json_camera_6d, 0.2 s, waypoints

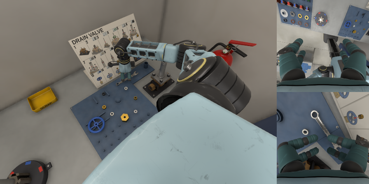R -74 -94 792, -1 53 85, -9 -85 52, 19, tips 19 -18 109, 19 17 109, -19 18 109, -19 -18 109. L -416 89 48, 0 53 85, 61 -67 42, 100, tips 19 58 131, 19 -58 131, -19 -58 131, -19 58 131. Base. Head -52 58. Camera 669, 0 -53 -85
{"right": {"position": [-0.074, -0.094, 0.792], "rotation": [-0.996, 0.075, -0.056, -0.093, -0.847, 0.523], "gripper": 0.019, "thumb": [0.019, -0.018, 0.109], "index": [0.019, 0.017, 0.109], "middle": [-0.019, 0.018, 0.109], "ring": [-0.019, -0.018, 0.109]}, "left": {"position": [-0.416, 0.089, 0.048], "rotation": [-0.790, -0.518, 0.327, 0.613, -0.669, 0.420], "gripper": 0.100, "thumb": [0.019, 0.058, 0.131], "index": [0.019, -0.058, 0.131], "middle": [-0.019, -0.058, 0.131], "ring": [-0.019, 0.058, 0.131]}, "base": [0.000, 0.000, 0.000], "head": [-0.910, 1.010]}

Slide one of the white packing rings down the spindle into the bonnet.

{"right": {"position": [-0.082, -0.080, 0.780], "rotation": [-0.902, -0.368, 0.225, 0.431, -0.762, 0.482], "gripper": 0.018, "thumb": [0.019, -0.018, 0.109], "index": [0.019, 0.017, 0.109], "middle": [-0.019, 0.017, 0.109], "ring": [-0.019, -0.017, 0.109]}, "left": {"position": [-0.417, 0.089, 0.048], "rotation": [-0.790, -0.519, 0.326, 0.613, -0.669, 0.420], "gripper": 0.100, "thumb": [0.019, 0.058, 0.131], "index": [0.019, -0.058, 0.131], "middle": [-0.019, -0.058, 0.131], "ring": [-0.019, 0.058, 0.131]}, "base": [0.000, 0.000, 0.000], "head": [-0.910, 1.010]}
